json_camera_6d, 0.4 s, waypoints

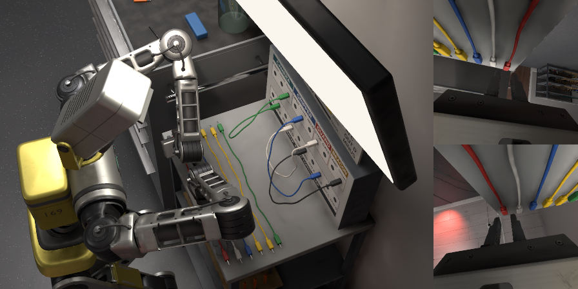R 20 280 1707, 28 95 16, 93 -31 19, 22. L -127 -20 1916, -27 -19 94, -93 31 -20, 22. Base. Camera 1603, -1 -56 -83
{"right": {"position": [0.020, 0.280, 1.707], "rotation": [-0.233, -0.094, 0.968, 0.931, -0.308, 0.194], "gripper": 0.022}, "left": {"position": [-0.127, -0.020, 1.916], "rotation": [0.258, 0.930, 0.261, -0.928, 0.313, -0.199], "gripper": 0.022}, "base": [0.000, 0.000, 0.000]}

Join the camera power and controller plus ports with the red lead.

{"right": {"position": [0.021, 0.293, 1.723], "rotation": [-0.235, -0.098, 0.967, 0.934, -0.298, 0.197], "gripper": 0.022}, "left": {"position": [-0.126, -0.009, 1.932], "rotation": [0.252, 0.932, 0.260, -0.932, 0.306, -0.195], "gripper": 0.022}, "base": [0.000, 0.000, 0.000]}
